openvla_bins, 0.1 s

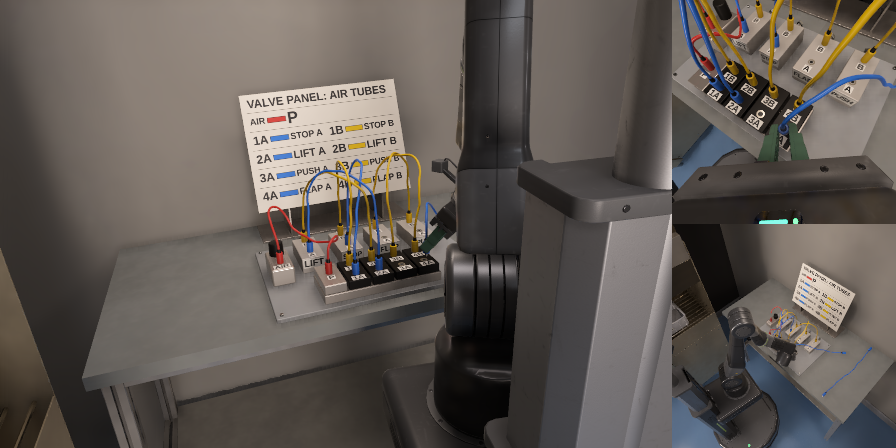R 192 41 1002, -42 63 65, 59 -36 73, 13. Base. Camera 523, -7 -92 -38

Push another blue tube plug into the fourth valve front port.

127 129 128 128 128 128 1 128 128 128
